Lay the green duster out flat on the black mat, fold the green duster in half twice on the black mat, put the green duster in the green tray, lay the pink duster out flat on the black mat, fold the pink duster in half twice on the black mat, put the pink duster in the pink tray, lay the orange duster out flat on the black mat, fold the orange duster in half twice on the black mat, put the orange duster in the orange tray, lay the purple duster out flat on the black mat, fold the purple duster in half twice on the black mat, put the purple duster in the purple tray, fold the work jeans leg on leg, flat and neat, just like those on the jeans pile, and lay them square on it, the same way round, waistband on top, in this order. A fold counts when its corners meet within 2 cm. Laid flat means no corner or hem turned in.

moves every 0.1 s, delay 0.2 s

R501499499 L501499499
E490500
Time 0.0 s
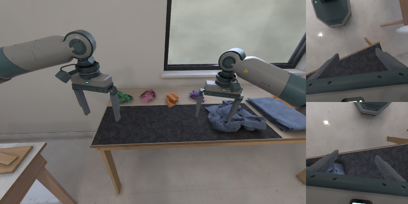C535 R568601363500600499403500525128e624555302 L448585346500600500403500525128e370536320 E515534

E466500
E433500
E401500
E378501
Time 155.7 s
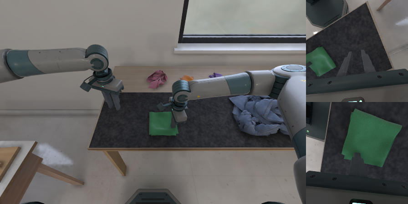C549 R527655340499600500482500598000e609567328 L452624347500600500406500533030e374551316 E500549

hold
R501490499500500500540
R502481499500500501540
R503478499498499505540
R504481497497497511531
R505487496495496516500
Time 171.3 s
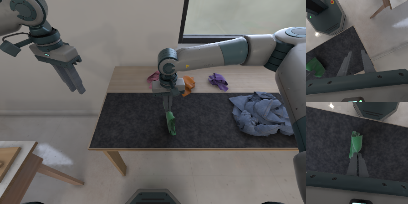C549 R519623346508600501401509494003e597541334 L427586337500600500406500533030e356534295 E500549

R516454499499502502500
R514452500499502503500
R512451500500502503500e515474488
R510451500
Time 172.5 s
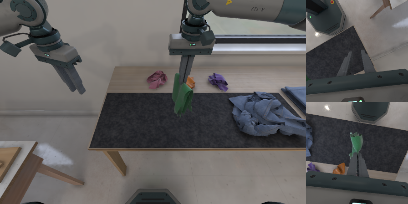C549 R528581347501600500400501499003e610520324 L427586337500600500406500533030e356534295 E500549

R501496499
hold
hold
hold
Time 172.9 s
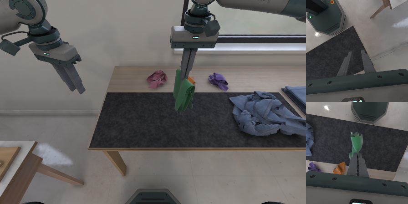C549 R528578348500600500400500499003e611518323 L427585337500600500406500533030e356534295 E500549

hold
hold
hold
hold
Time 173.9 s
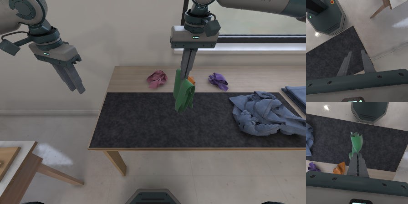C549 R528578348500600500400500499003e611518323 L427585337500600500406500533030e356534295 E500549

B500491500
B500487500
B500483500
B500479500
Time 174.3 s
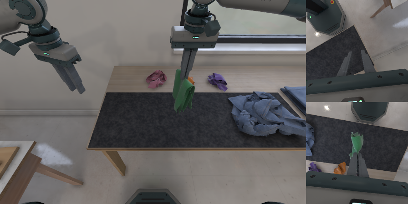C549 R529578348500600500400500499003e611518323 L427585337500600500406500533030e356534295 E500549

B500475500
B500472500
B501468500
B501465500
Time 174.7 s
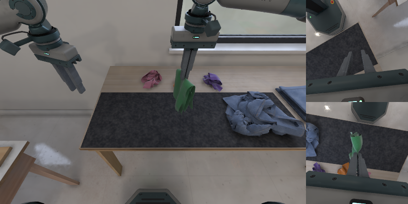C549 R529578348500600500400500499003e611518323 L427585337500600500406500533030e356534295 E500549

B500461500
B500457500
B500453500
B500451500
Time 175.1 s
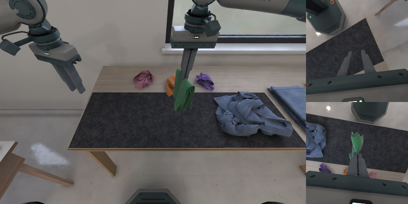C549 R529578348500600500400500499003e611518322 L427585337500600500406500533030e356534295 E500549

B500448500
B501445500
B501442500
B501439500
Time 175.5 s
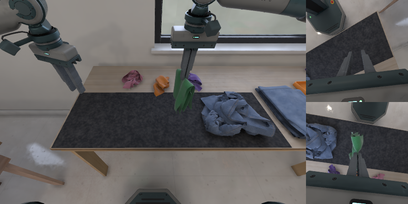C549 R529578348500600500400500499003e611518323 L427585337500600500406500533030e356534295 E500549

B500437500
B500435500
B500433500
B501431500
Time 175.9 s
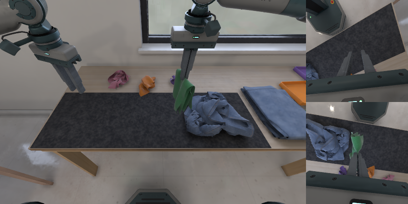C549 R528578347500600500400500499003e611518322 L427585337500600500406500533030e356534295 E500549

B501429500
B501428500
B500427501
B500426500
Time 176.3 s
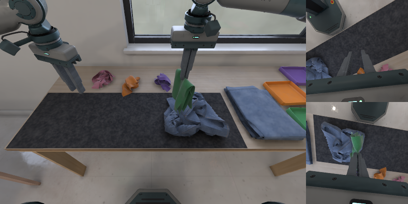C549 R528578348500600500400500499003e611518323 L427585337500600500406500533030e356534295 E500549

B500424500
B501424500
B501424500
B501424500
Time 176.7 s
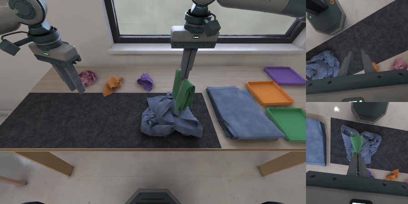C549 R528578348500600500400500499003e611518323 L427585337500600500406500533030e356534295 E500549

B500424500
B500424500
B501424500
B501425500
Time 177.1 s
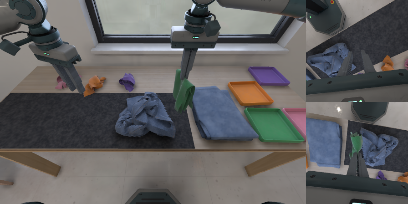C549 R528578347500600500400500499003e611518322 L427585337500600500406500533030e356534295 E500549

B500426500
B500427500
B501429500
B501431500
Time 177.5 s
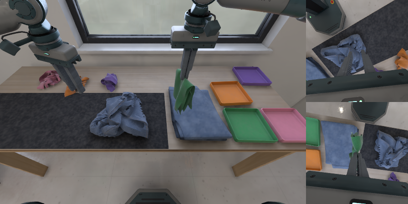C549 R528578348500600500400500499003e610518322 L427585337500600500406500533030e356534295 E500549

L500499499 B500432501
B500434501
B501436500
B501438499
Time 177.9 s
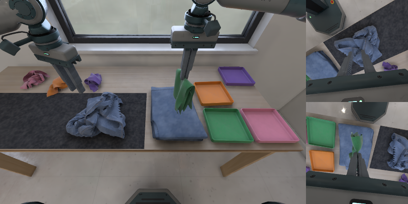C549 R528578348500600500400500499003e610518323 L427585337500600500406500533030e356534295 E500549

B500441500
B500444500
B501447500
B501449500
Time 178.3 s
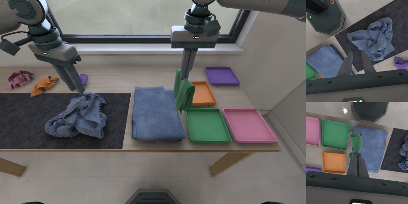C549 R528578348500600500400500499003e610518323 L427585337499600500406500533030e355534295 E500549

B500452500
B500456500
B500460500
B500463500
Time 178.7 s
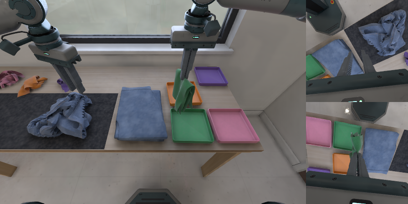C549 R528578348500600500400500499003e610518323 L427585337499600500406500533030e355534295 E500549

B500466500
B500470500
B500474500
B501478500
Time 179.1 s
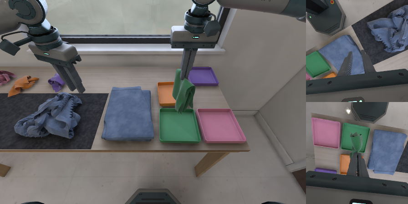C549 R528578348500600500400500499003e610518323 L427585337499600500406500533030e355534295 E500549

B501482500
B500486500
B500490501
B500494501
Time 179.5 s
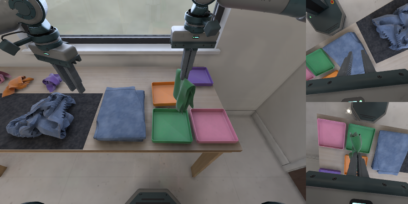C549 R528578348500600500400500499003e610518322 L427585337499600500406500533030e355534295 E500549

hold
hold
hold
hold
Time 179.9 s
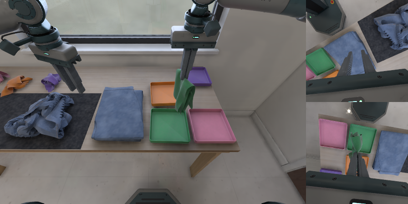C549 R528578348500600500400500499003e610518323 L427585337500600500406500533030e356534295 E500549

hold
hold
hold
hold
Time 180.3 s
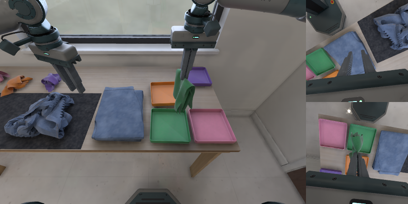C549 R528578348500600500400500499003e610518323 L427585337500600500406500533030e356534295 E500549

hold
hold
hold
hold
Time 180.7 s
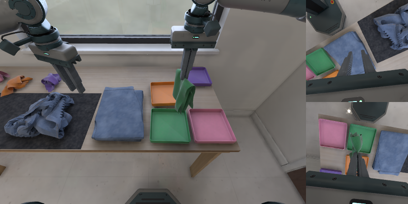C549 R528578348500600500400500499003e611518323 L427585337500600500406500533030e356534295 E500549

hold
hold
hold
hold
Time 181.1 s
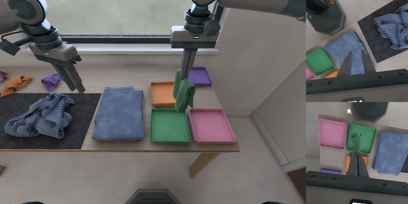C549 R528578348500600500400500499003e611518323 L427585337500600500406500533030e356534295 E500549

hold
hold
hold
hold
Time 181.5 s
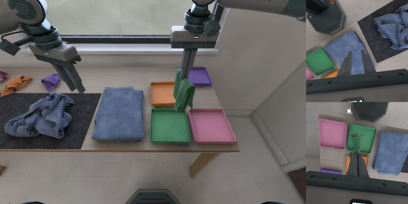C549 R528578348500600500400500499003e611518323 L427585337500600500406500533030e356534295 E500549

hold
hold
R505507498
R510516497
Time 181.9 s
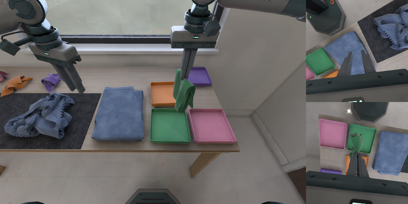C549 R528578348500600500400500499003e611518323 L427585337500600500406500533030e356534295 E500549

R517528495
R522536494
R525541491
R527543490e524525491
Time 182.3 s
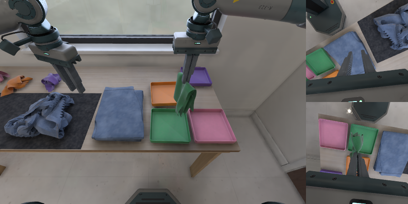C549 R532585347500600500400500499003e615523322 L427585337500600500406500533030e356534295 E500549

R527544489
R527543490500501500500
R527542490
R526540491
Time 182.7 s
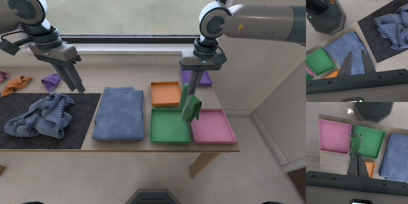C549 R541599344500600500400500499003e623530319 L427585337500600500406500533030e356534295 E500549

R522533492
R516526494
R510515496
R505508498500500499500
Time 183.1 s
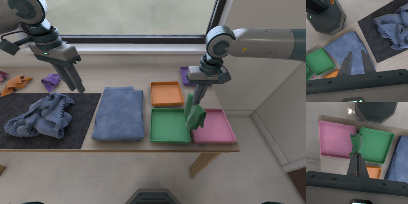C549 R547610342500600500400500499003e629538315 L427585337500600500406500533030e355534295 E500549

hold
hold
hold
hold
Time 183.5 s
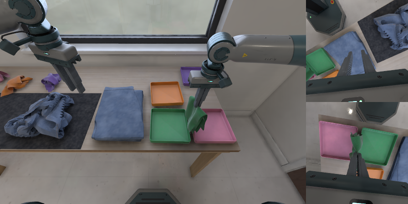C549 R549613342501600500400501499003e630539315 L427585337500600500406500533030e356534295 E500549

R499504499
R498510499
R493517499
R489522499e490510510
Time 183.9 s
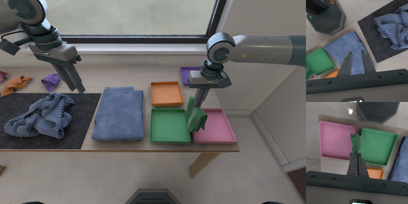C549 R549614342501600499400501499003e630540315 L427585337500600500406500533030e356534295 E500549

R483521499
R478518499
R474516498
R473514498500500499500
